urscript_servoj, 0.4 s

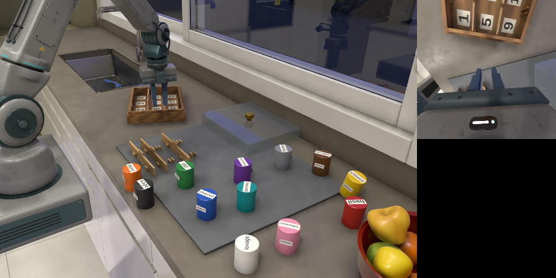R joints -16 29 8 106 -6 45 -49, 514 190 107, 0 0 -100, 97 -23 0, 22. Torso joints 613. Base. Camera 12 -847 563, 49 74 -46, 83 -56 0
servoj([-0.2842, 0.5130, 0.1434, 1.8487, -0.0970, 0.7842, -0.8610])
rq_move(203)
set_torso([0.613])
set_base([0.000, 0.000, 0.0000])

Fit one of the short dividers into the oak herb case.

servoj([-0.0602, 0.4121, 0.1621, 2.0369, -0.1041, 0.7032, -1.1655])
rq_move(194)
set_base([0.000, 0.000, 0.0005])
